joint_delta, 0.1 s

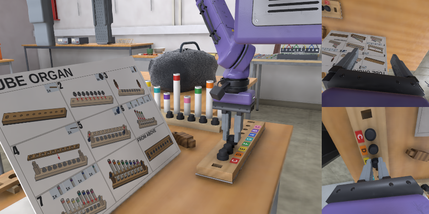R joints 99 3 41 133 44 58 28, 198 -57 61, 0 0 -100, 100 7 0, 19. L joints 153 106 45 144 -27 -145 103, 301 330 327, 0 0 -100, 0 100 0, 94. Torso joints 817. Base. Camera -26 603 330, 54 -80 -27, -83 -55 -2

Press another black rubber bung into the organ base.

R499500498500497500502481 L500499500500500500500500
